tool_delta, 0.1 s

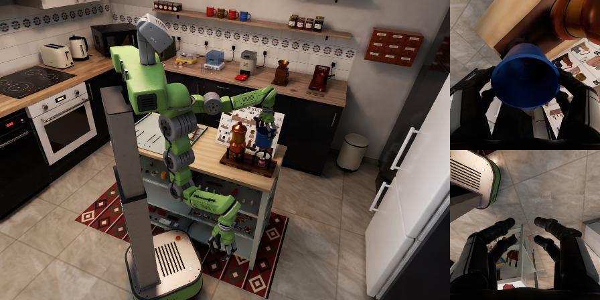R 45 1038 726, -6 100 -8, 78 0 -62, 31, tips 18 -24 147, 18 23 146, -18 24 147, -18 -24 146. L 290 860 1418, 8 100 5, -49 -1 87, 90, tips 19 55 147, 18 -52 147, -18 -52 147, -18 54 147. Base. Camera 1109, 3 58 82, 100 -6 0

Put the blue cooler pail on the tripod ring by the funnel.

R500500500500500500499t500500500i500499500m500500500r500500500 L506484537501500500485t499477499i500539495m501539495r501459495 B500500500
